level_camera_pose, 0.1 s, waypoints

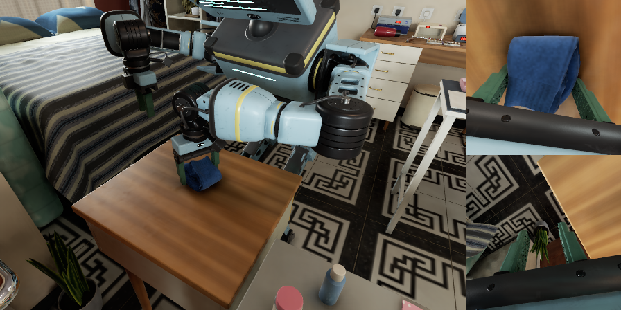R -257 350 722, 0 100 0, 65 0 -76, 42. L -87 451 544, 0 100 0, -85 0 -53, 84. Base. Camera 620, 0 58 81, 100 -1 0
R436587430500600500565500424042 L478613386500600500415500447084 B500500500

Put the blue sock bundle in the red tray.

R436587430500600500564500423042 L478613386500600500415500447081
